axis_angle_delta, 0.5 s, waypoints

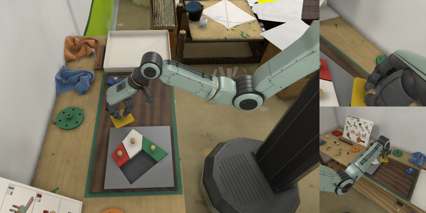R 681 -223 107, 0 0 -100, 98 -20 0, 6, tips 20 46 147, 31 68 149, 8 72 149, -13 51 68. Camera 695 332 876, -17 -57 -80, -96 29 0

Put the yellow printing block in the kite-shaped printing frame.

position: -1.8 7.9 0.0; rotation: 0.01 0.00 -1.00 31.8; gripper: 0.0; thumb: 0.0 0.8 -0.2; index: -0.1 -0.3 -0.1; middle: -0.1 -0.7 -0.3; ring: 0.0 0.1 0.0
